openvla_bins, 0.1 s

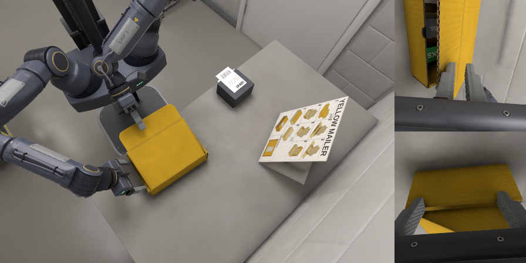R -225 160 884, 37 11 92, -57 -76 32, 100. L -193 -20 846, 41 82 40, 39 24 -89, 13. Base. Camera 964, 0 -39 -92

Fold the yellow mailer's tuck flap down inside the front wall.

128 128 128 128 128 128 232 127 124 122 125 130 127 30 128 128 128
